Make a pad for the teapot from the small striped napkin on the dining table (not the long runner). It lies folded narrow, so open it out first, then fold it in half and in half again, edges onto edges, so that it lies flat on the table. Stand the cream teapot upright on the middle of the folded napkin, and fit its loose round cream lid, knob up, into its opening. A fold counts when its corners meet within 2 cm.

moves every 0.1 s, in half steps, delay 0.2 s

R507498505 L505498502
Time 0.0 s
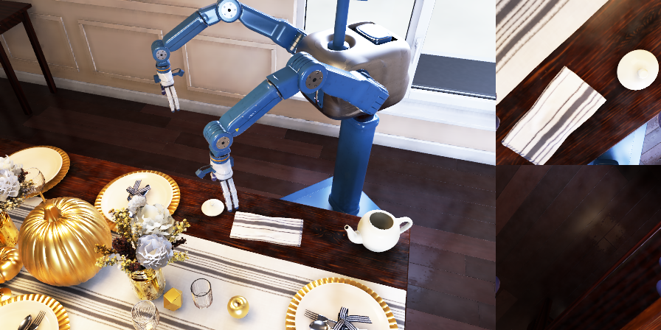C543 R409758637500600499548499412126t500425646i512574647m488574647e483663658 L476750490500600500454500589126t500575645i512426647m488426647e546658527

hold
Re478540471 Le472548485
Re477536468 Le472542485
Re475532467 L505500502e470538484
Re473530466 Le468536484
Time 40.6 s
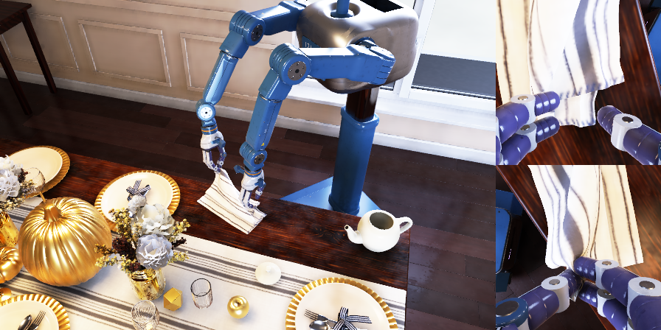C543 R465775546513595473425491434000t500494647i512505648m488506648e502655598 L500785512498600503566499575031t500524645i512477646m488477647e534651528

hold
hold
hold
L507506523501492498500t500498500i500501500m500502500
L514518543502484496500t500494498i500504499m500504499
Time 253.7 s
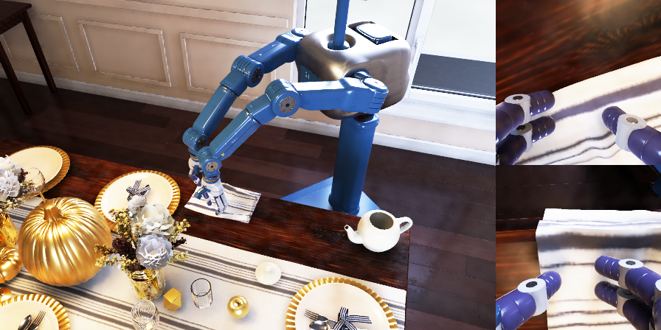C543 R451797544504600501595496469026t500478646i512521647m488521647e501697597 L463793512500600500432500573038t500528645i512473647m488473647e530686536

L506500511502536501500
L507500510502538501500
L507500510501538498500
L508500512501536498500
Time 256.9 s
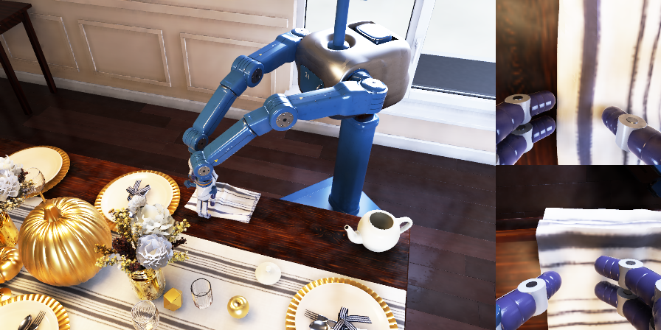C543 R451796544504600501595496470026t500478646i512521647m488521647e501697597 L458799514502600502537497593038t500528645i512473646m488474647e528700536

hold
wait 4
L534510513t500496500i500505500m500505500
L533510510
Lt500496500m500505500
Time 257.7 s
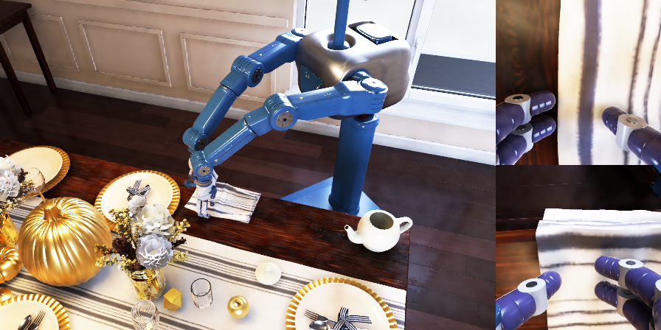C543 R451796544504600501595496470026t500478646i512521647m488521647e501697597 L457799514502600502537498593038t500528645i512473646m488474647e528700536

L535508509t500496500i500505500m500505500
L535508509t500496500i500505500m500505500
L534510508500500496500t500496500m500505500
Lt500496500i500505500m500505500
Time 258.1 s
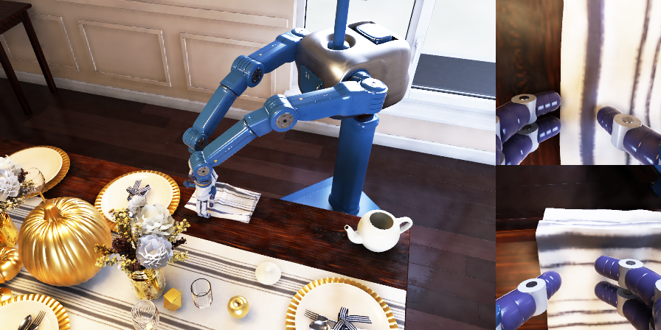C543 R451797544504600501595496470026t500478646i512521647m488521647e501697597 L457799513502600502537498593025t500522645i512480646m488480647e528701535

L535510511t500496500i500505500m500505500
L535508511t500496500m500505500
L535508509500500496500t500496500i500505500m500505500
Lt500496500i500505500m500505500
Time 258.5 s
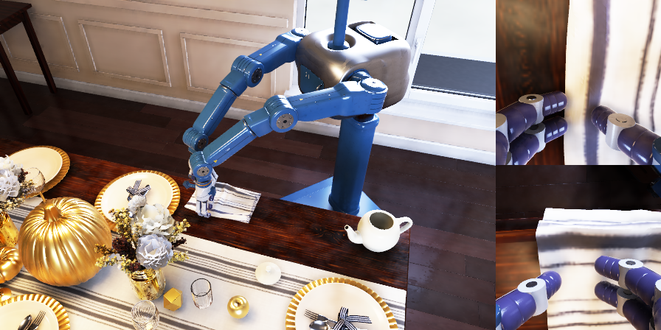C543 R451797544504600501595496470026t500478646i512521647m488521647e501697597 L457799513501600501537498593016t500518645i512485646m488485647e528701535

L535510511500502496500t500496500i500505500m500505500
L535510511500502496500t500496500i500505500m500505500
L536510514500500496500t500496500i500505500m500505500
L536510514t500496500i500505500m500505500
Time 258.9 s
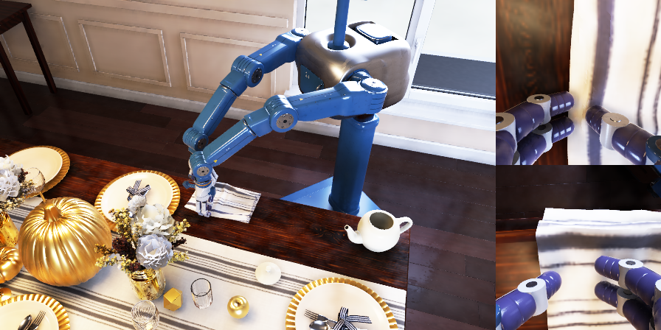C543 R451796544504600501595496470026t500478646i512521647m488521647e501697597 L456799512501600500537500593006t500513645i512490647m488491647e528701535

Lt500496500i500505500m500505500
Lt500496500i500505500m500505500
Lt500496500i500505500m500504500
Lt500496500i500504500
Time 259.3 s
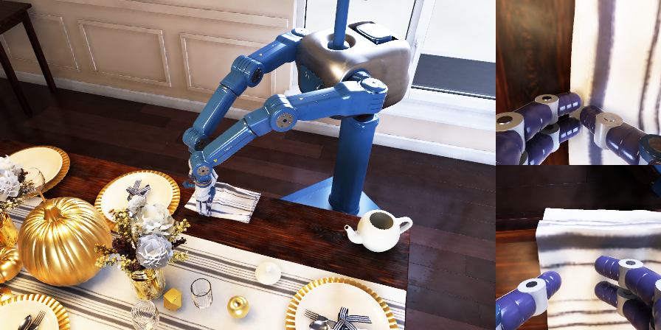C543 R451796544504600501595496470026t500478646i512521647m488521647e501697597 L456799512500600499537501593000t500508645i512496647m488497647e528700536

Lt500495500
Lt500494499m500502499
Lt500498499i500503499m500503499
Lt500493497i500507497m500507497
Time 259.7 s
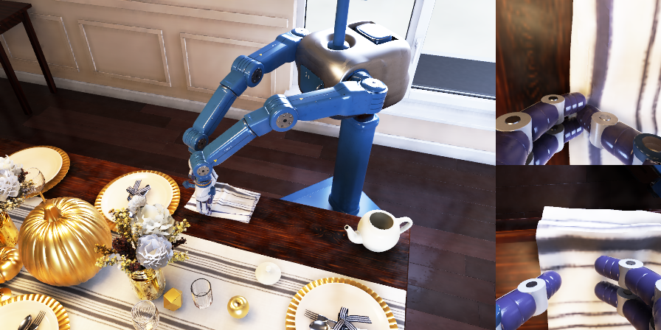C543 R451796544504600501595496469026t500478646i512521647m488521647e501697597 L456799512500600499537501593000t500507646i512498648m488498648e528700535

L536508514501498494500t500491495i500508496m500508496
R516508518500498500500 L537494514502486495500t500497497i500501498m500501498
R510512517498498504500 L539480515504472495500t500509499i500489499m500488499
R512516516 L541478516504464495500t500516500i500484500m500484500
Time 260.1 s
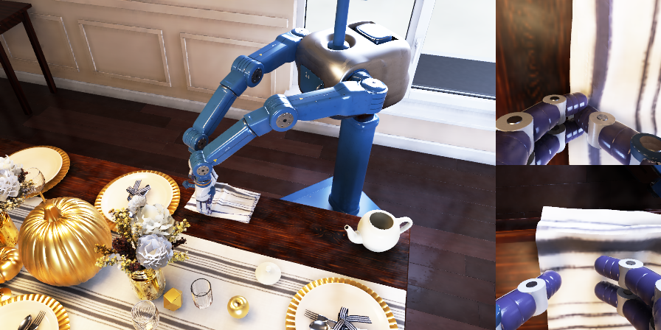C543 R450797545503600501595497470026t500478646i512521647m488521647e501697597 L456796512500600499530501595000t500506645i512498647m488498646e528699536

R517518516502498501500 L543488517502466495500t500516501i500486500m500486500
L539500515502480495500i500487501m500487501
Li500492500
Lt500502500
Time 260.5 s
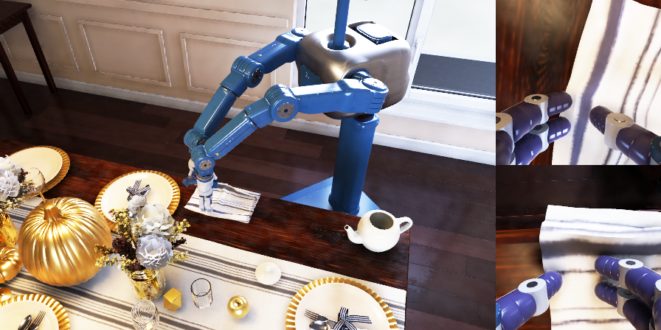C543 R450799545501600500596499471025t500478645i512521647m488521647e501698597 L459792513499600500511500599020t500521645i512484646m488484646e529690536

Rm500501500
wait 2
Rt500499501 L522508510
Rm500501500
hold
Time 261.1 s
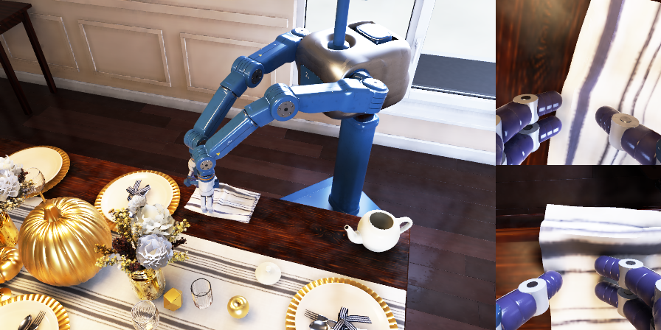C543 R449799545501600500596500471025t500479645i512521647m488521647e501698597 L459793513500600500511500599027t500523646i512479646m488479647e529690536

hold
Rt500505500i500495500m500495500 L526502511501484498500
L531498514500470500500
Rt500505500i500495500m500495500 L535494515500464500500
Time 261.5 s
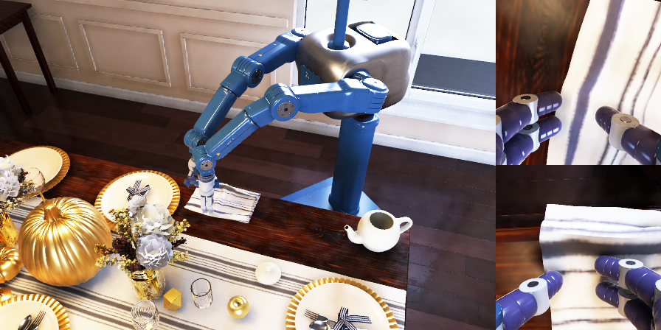C543 R449799544500600500596500471022t500480646i512519647m488520647e501698597 L460792514500600500503500600027t500523646i512479646m488479647e529689537

R523510517502500495500t500505500i500495500m500495500 L534496517500464500500
Rt500505500i500495500m500495500 L532496516500462500500
Rt500505500i500495500m500495500 L528496515500464500500
Rt500505500i500494500m500494500 L527496514502464501500
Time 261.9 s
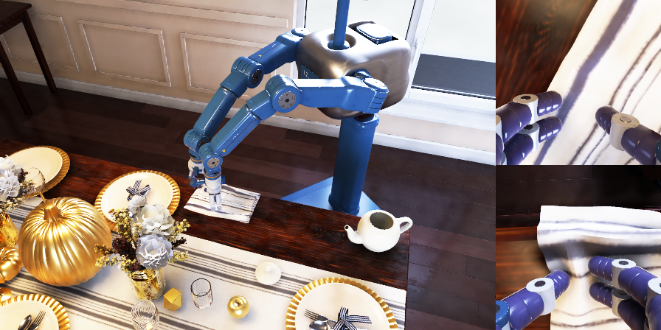C543 R449799544501600500596499470010t500487645i512514647m488514647e501699597 L467792516500600499476501597027t500523646i512479646m488479647e530682539

Rt500504500i500494500m500495500 L527496512502464501500
Rt500504500i500494500m500495500 L526496511500464500500
Rt500504501i500494500m500494500 L524498510500464500500
R523510521t500504501i500494500m500494500 L523500512502464501500
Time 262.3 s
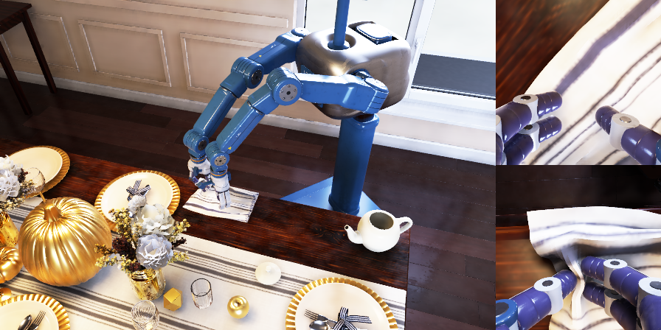C543 R449799544501600500596499470001t500491645i512509647m488509647e501699597 L471792518499600499454500589027t500523646i512479646m488479647e531677541

Rt500505500i500494500m500494500 L524502510502464501500
Rt500501499i500493499m500493499 L522502510502464501500
Rt500506498i500494498m500494498 L520504509502464501500
Rt500512495i500491496m500491496 L518504508501464503500
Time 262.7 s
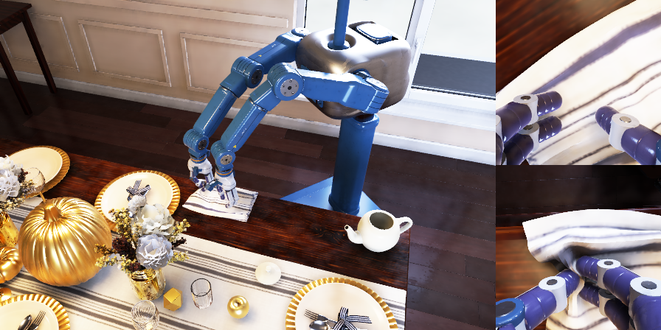C543 R449799544501600500596499470000t500492647i512506648m488506648e501699597 L475792519499600500431499573027t500523646i512479646m488479647e532674542

Rt500517493i500488494m500488494 L518506508501464503500
Rt500517492 L520506509502464501500
L518506508502464501500
Ri500487494 L518506508502464501500
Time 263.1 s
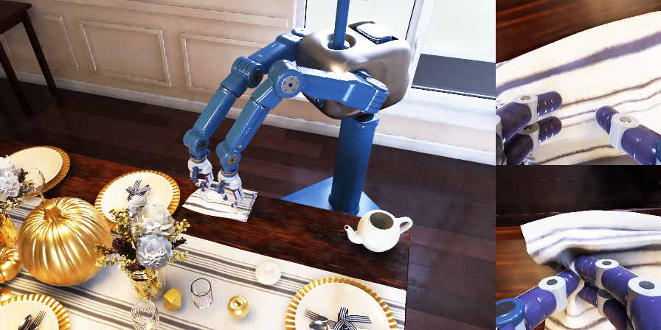C543 R449799544501600500596499470000t500493647i512505648m488506648e501699597 L479794520498600500414498551027t500523646i512479646m488479647e532672542

L518504508504466502500
L512502507502478501500
hold
hold
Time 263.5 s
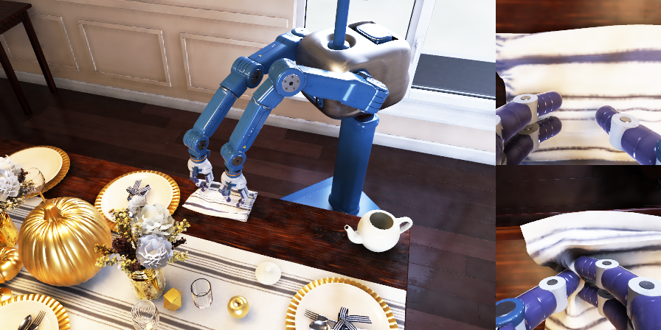C543 R449799544501600500596499470000t500493647i512505648m488506648e501699597 L482795521497600501405497530027t500523646i512479646m488479647e533671542

hold
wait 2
L500498504
hold
hold
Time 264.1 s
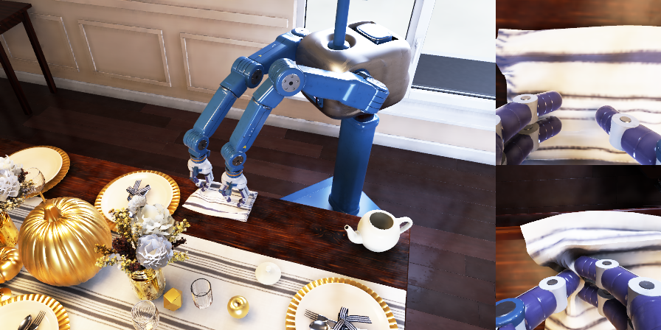C543 R449799544501600500596499470000t500493646i512505648m488506648e501699597 L482795521497600500405497530027t500523646i512479646m488479647e533671543

hold
R523506521502500495500 L501506503
R523502521 L501514503
R522500519501498494500 L501520503
R523496517501498494500 L505518504501500498500
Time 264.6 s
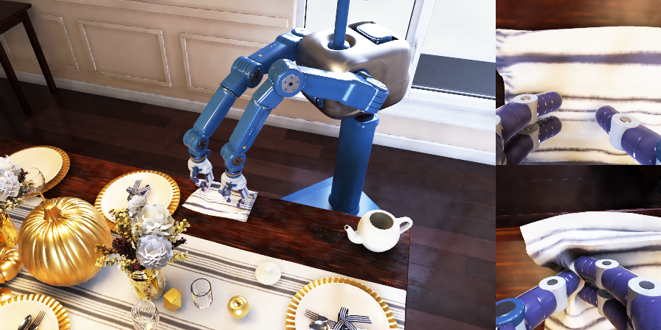C543 R449798544502600500595498470000t500493647i512505648m488506648e501698597 L481797521497600501405497530027t500523646i512479646m488479647e532673542

R531496514495500491500 L514508502
R538498508490500489500 L527502499
R540500504488500488500 L532502497
R539500502488500488500 L532502497i500498501m500497501
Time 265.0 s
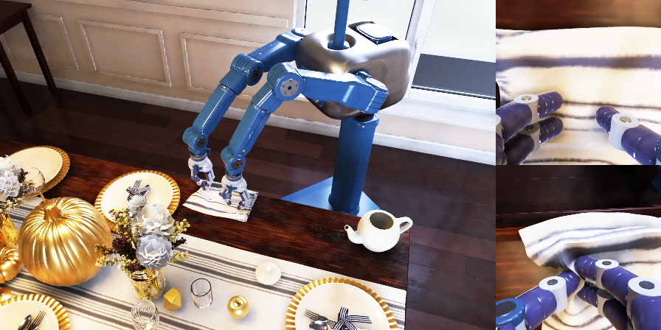C543 R452797544506600495595493471000t500493646i512505648m488506648e501694598 L484799520498600501405498530026t500523646i512480646m488481646e532674541

R536498498487498490500 L534502497m500496501
R535498500487498490500 L534502497
R536496498487500490500 L533502499i500497501m500495501
R532494497487500490500 L529498498
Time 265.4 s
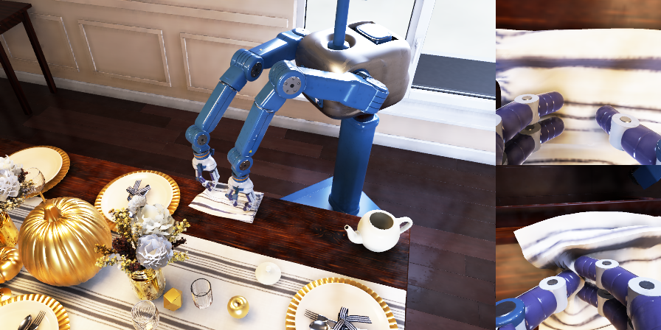C543 R458797543513598486595484472000t500493646i512505648m488505648e501690598 L489799519498600501405498530026t500523646i512480646m488481646e534671539

R522496499488500493500 L516482498i500496501m500495501
R510496502489500495500 L498464499500502500500i500497501m500496501
R507496503491500496500 L467458501498502499500i500499500m500500501
R509496504493500497500 L441466500498502499500i500501500m500502500
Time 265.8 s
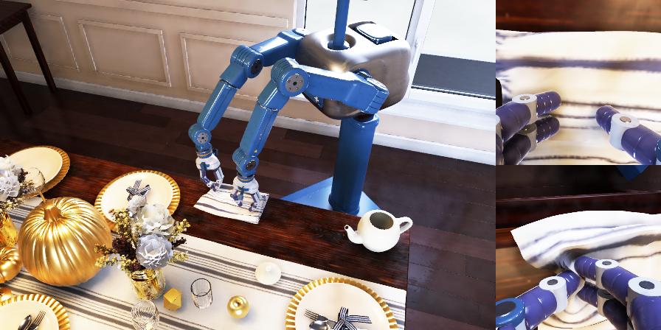C543 R461797542518596478593477473000t500493646i512505648m488505648e501688599 L492796518498600501405498530029t500523646i512477647m488476647e535667539

R507496503493500497500 L424474499501504498500
R506496501493500497500 L415480500501504498500m500502499
L412486505498504499500i500501500
R507496503496498498500 L416492513497506501500
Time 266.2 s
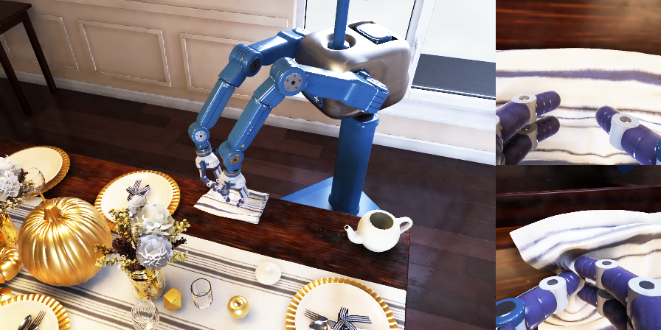C543 R461797542519594474593474474000t500493646i512505648m488505648e500687600 L476790517500600500405500532028t500523646i512478647m488478647e533672540

R509496504 L419498519497506503500
L434508526497504501500
L461516524499504497500
L480512520
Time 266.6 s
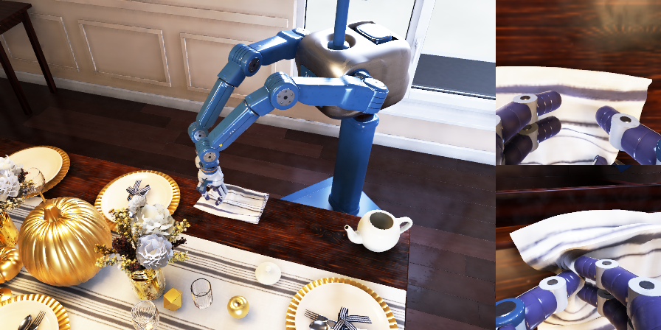C543 R461797542520594473593473475000t500493646i512505648m488505648e499687600 L457791520501600497407502536028t500523646i512478647m488478646e528687542

R508496501 L498504514
L517504512
hold
hold
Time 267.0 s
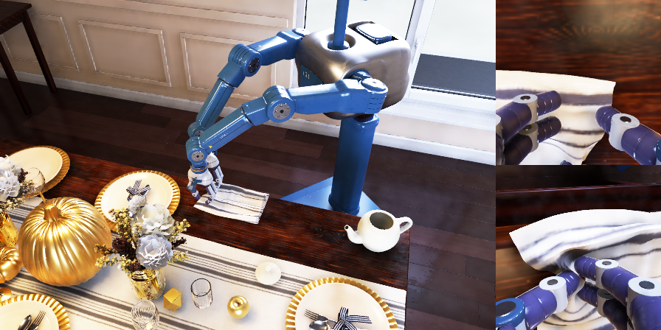C543 R461797542520594473593473475000t500493646i512505648m488505648e499687600 L452791521500600497407501536028t500523646i512478647m488478646e527696542

hold
hold
R508496501
L535508509
hold
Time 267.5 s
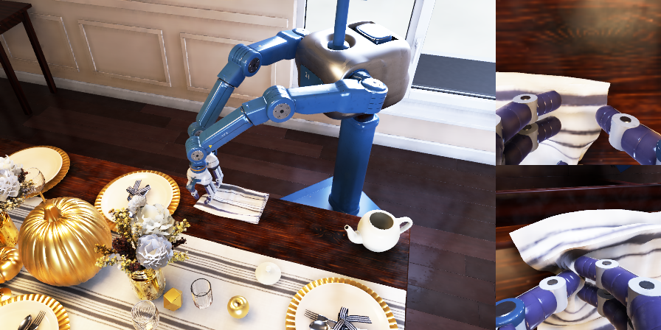C543 R461797542520594473593473475000t500493646i512505648m488505648e499688600 L451790521499600497407500537028t500523646i512478647m488478646e527696542

R508496501
hold
hold
L534526517492502492500
L534540522484504491500
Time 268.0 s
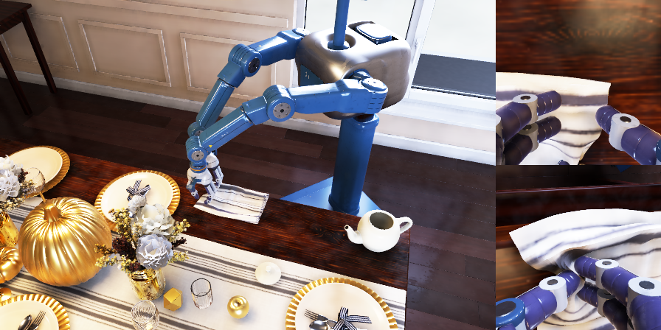C543 R461797542520594473593473475000t500493646i512505648m488505648e499688600 L451790521499600496407500537028t500523646i512478647m488478646e527695542

L533542519488502493500
L530532511
L531526509
L530520507
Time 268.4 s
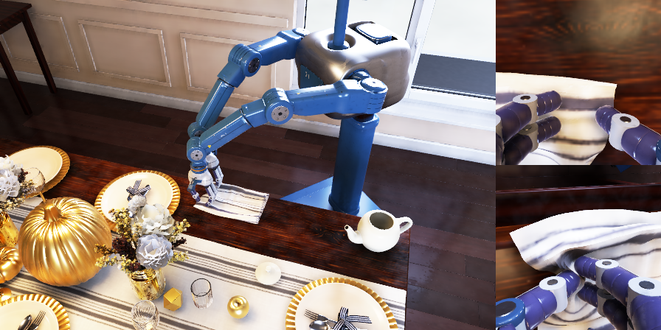C543 R461797542520594473593473475000t500493646i512505648m488505648e499688600 L452798523502599489407506537028t500523646i512478647m488478646e526702544

hold
hold
hold
Lt500502501
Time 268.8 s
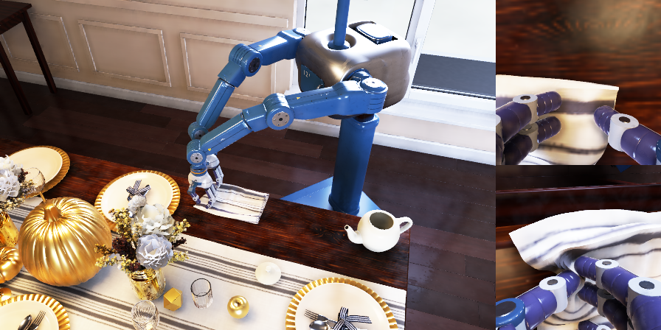C543 R461797542520594473593473475000t500493646i512505648m488505648e499688600 L451799522501599489407505537026t500521645i512478647m488478646e526705544

Lt500498501i500506500m500505500
Lt500497501
L535504509500500496500
L538506508t500496501i500506500m500505500
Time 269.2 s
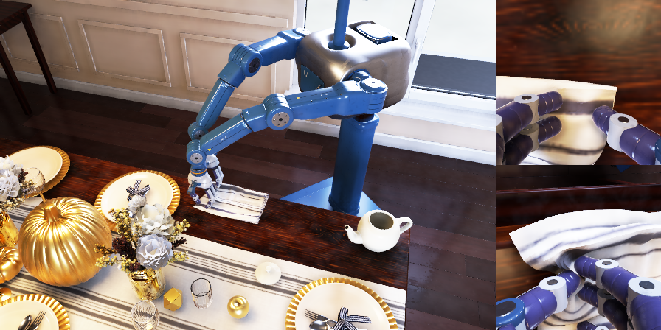C543 R461797542520594473593473475000t500493646i512505648m488505648e499688600 L451799522501599489407505537020t500519645i512483647m488482646e526705544

Lt500496500i500506500m500505500
Lt500496500i500506500m500505500
L537506510t500495500i500506500m500505500
L537506510i500506500m500505500
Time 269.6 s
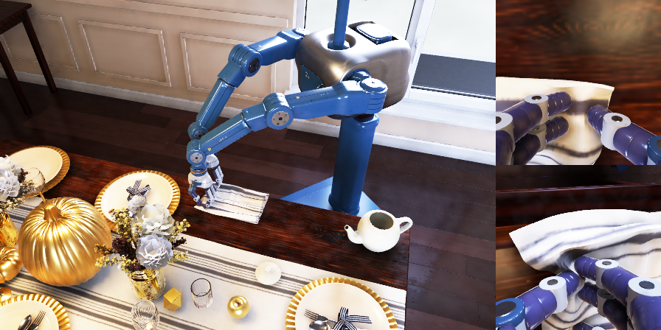C543 R461797542520594473593473475000t500493646i512505648m488505648e499688600 L452799522501599489407506537010t500514645i512489647m488487647e526705544

Lt500496501i500506500m500505500
Lt500496501i500506500m500505500
Lt500496501i500506500m500506500
Lt500495500i500506500m500506500
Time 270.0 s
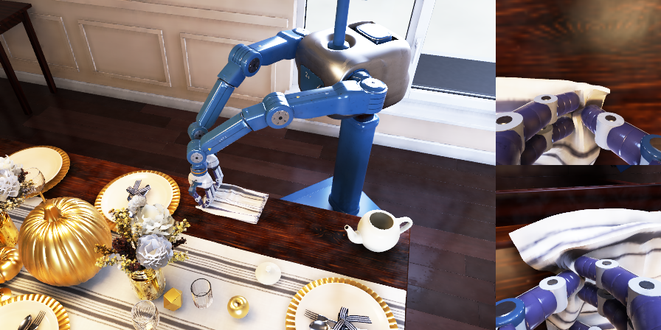C543 R461797542520594473593473475000t500493646i512505648m488505648e499688600 L452799522501599488407506537000t500510646i512494647m488491647e526704544

Lt500494499i500504499m500506499
Lt500498499m500507499
Lt500493497i500507497m500506498
Lt500488495i500511495m500509496
Lt500484492i500514493m500511494
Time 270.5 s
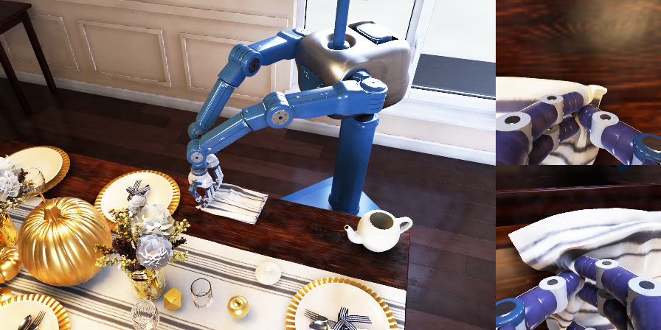C543 R461797542520594473593473475000t500493646i512505648m488505648e499688600 L452798522501599488407506537000t500508646i512496648m488495648e526704544

hold
hold
hold
R509484500499504497500 L561518511506502492500
R508472497500506496500 L540486503506502501500
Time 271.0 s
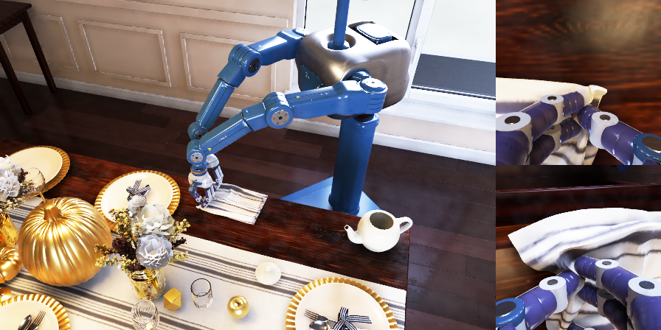C543 R461797542520594473593473475000t500493646i512505648m488505648e499688600 L452799522501599488407506537000t500507646i512497648m488496647e526704544

R509464495502506495500 L524462495508502508500
R510458493502508495500 L521452492509502509500
R510448493501506494500 L526448492510500507500
R509432491 L524432486508496506500
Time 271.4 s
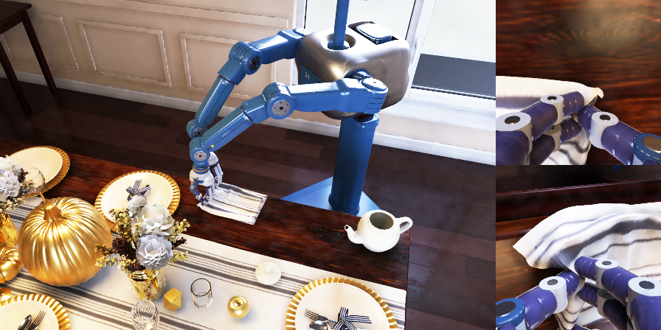C543 R461790541522594473590470468000t500493646i512505648m488505648e500684600 L453789520494600494408497538000t500507646i512497648m488496647e527690543

R507420488497498497500 L518422484507494505500
R505410485496494498500 L513414481505494504500
R498406484496492498500 L508412482504494506500
R490408489497492501500 L499412487501494507500
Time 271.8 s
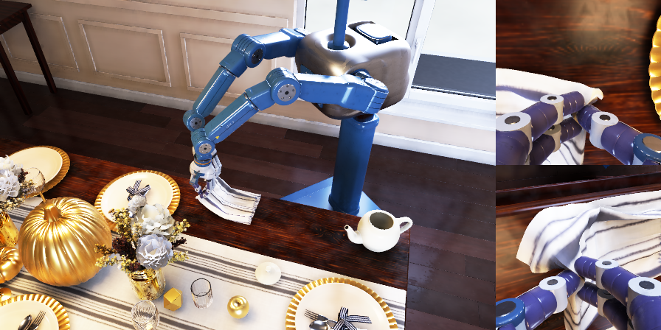C543 R460775538523593472590468470000t500493646i512505648m488506648e503676600 L453774516489599497407491534000t500507646i512497648m488496647e531676541

R479408493497494503500 L487410490500496511500
R472412499498496505500 L475414493499496513500
R471426507502498505500 L470424498499498513500
R470442513502500505500 L468438503496498514500
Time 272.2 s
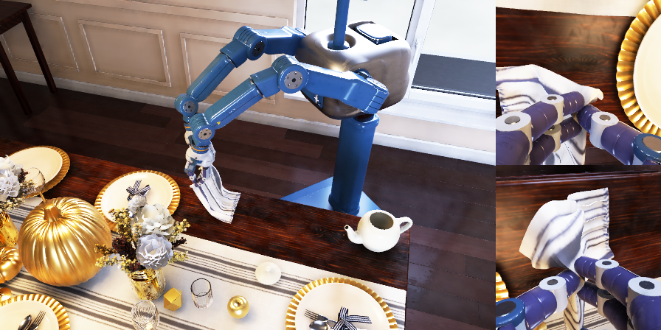C543 R453754535521594472592471474000t500493646i512505648m488506648e504671603 L448754512480598496407482531000t500507646i512497648m488496647e535667541

R471460520502500505500 L468454508496500514500
R476476524504500506500 L471468511496500514500
R485486524 L477480512497500512500
R504500521502502501500 L493494510
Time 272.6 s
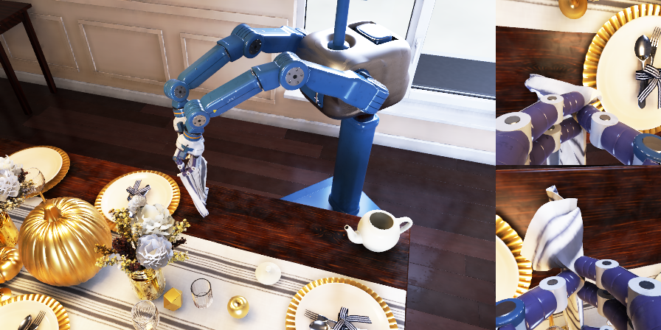C543 R445745536516595473593476473000t500493646i512505648m488506648e500672605 L440744513471596494408474531000t500507646i512497648m488496647e535666543

hold
R523512517 L515506505
hold
hold
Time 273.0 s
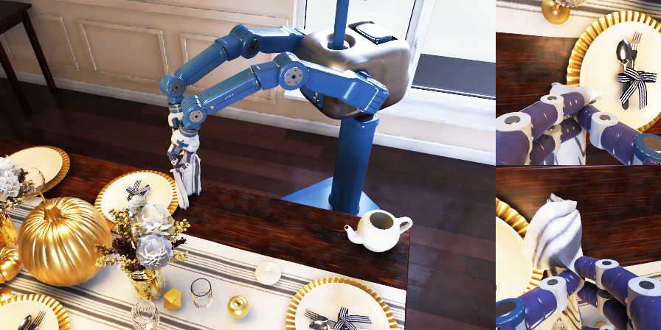C543 R442743537514595472594478473000t500493646i512505648m488506648e500672606 L437742513468594493409472531000t500507646i512497648m488496647e535666543

hold
hold
hold
hold
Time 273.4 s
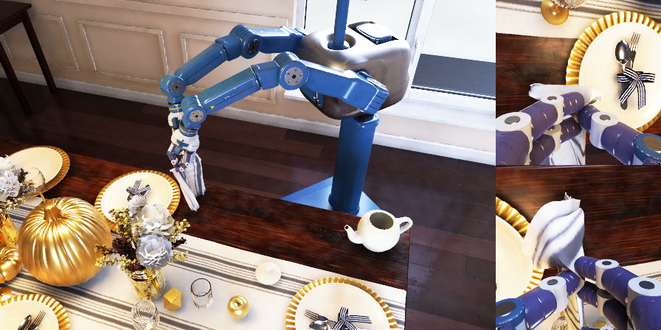C543 R442743537514595472594478473000t500493646i512505648m488506648e500672606 L437742513468594493409471531000t500507646i512497648m488496647e535666543

hold
hold
hold
hold
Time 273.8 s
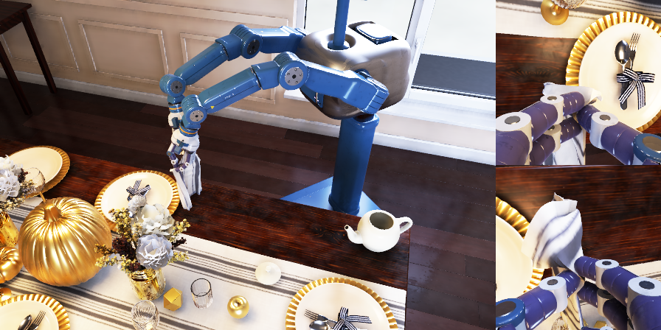C543 R442743537514595472594478473000t500493646i512505648m488506648e500672606 L437742513468594493409471531000t500507646i512497648m488496647e535666543

hold
hold
hold
hold
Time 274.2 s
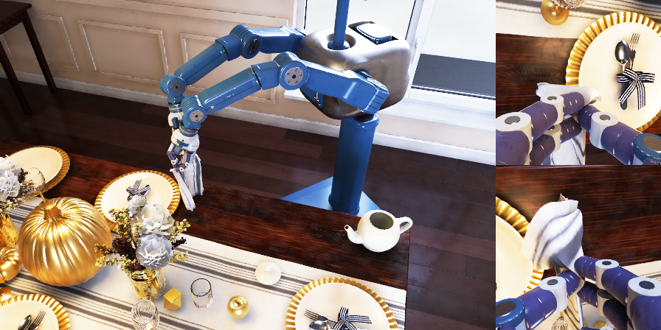C543 R442743537514595472594478473000t500493646i512505648m488506648e500672606 L437742513468594493409471531000t500507646i512497648m488496647e535666543

hold
hold
hold
hold
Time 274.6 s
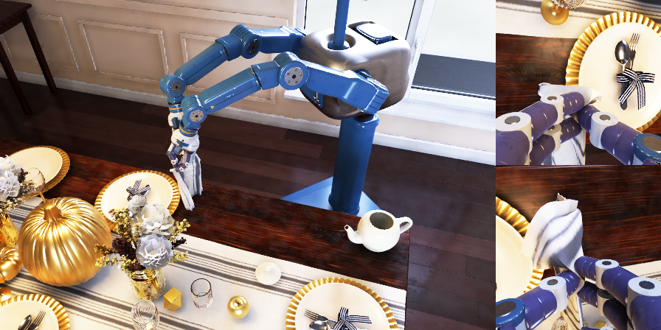C543 R442743537514595472594478473000t500493646i512505648m488506648e500672606 L437742513468594493409471531000t500507646i512497648m488496647e535666543

hold
hold
hold
hold
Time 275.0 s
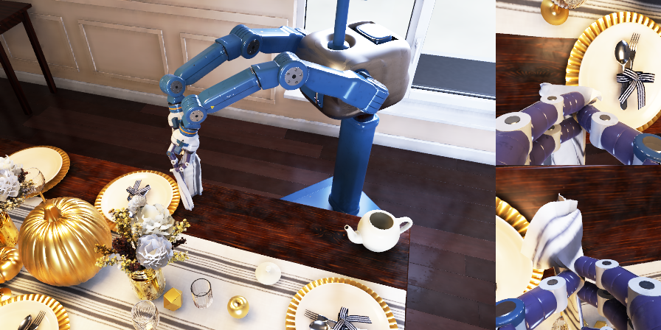C543 R442743537514595472594478473000t500493646i512505648m488506648e500672606 L437742513468594493409471531000t500507646i512497648m488496647e535666543

hold
hold
hold
hold
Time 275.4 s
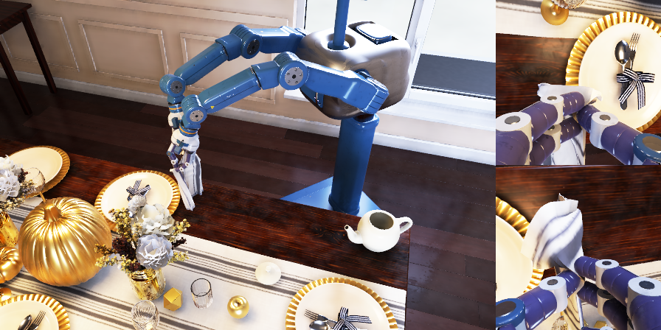C543 R442743537514595472594478473000t500493646i512505648m488506648e500672606 L437742513468594493409471531000t500507646i512497648m488496647e535666543

hold
hold
hold
hold
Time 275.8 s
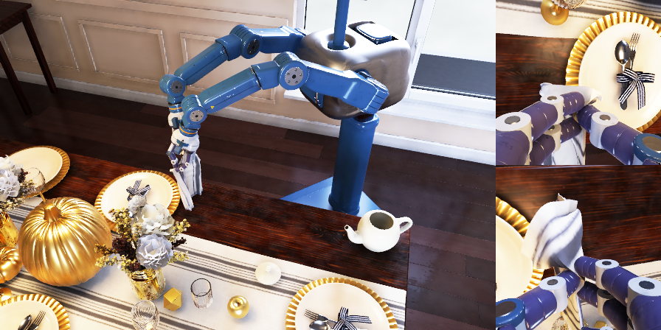C543 R442743537514595472594478473000t500493646i512505648m488506648e500672606 L437742513468594493409471531000t500507646i512497648m488496647e535666543

hold
hold
hold
hold
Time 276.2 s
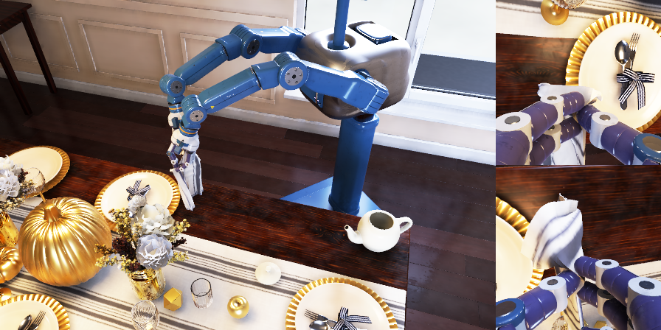C543 R442743537514595472594478473000t500493646i512505648m488506648e500672606 L437742513468594493409471531000t500507646i512497648m488496647e535666543

hold
hold
hold
hold
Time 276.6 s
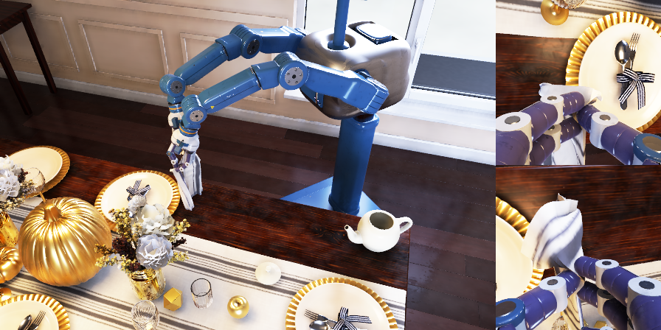C543 R442743537514595472594478473000t500493646i512505648m488506648e500672606 L437742513468594493409471531000t500507646i512497648m488496647e535666543

hold
hold
hold
hold
